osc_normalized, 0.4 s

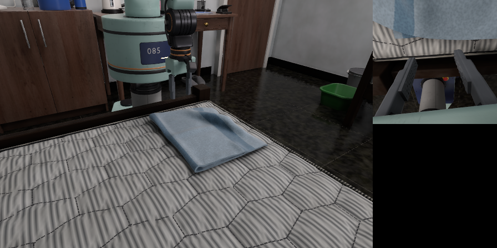R 451 -50 611, 0 1 -100, 11 -99 -1, 55. Camera 1078 -413 914, -74 46 -50, 52 86 2

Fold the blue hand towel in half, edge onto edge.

[0.104, 0.143, -0.039, 0.000, 0.002, 0.438, 0.17]
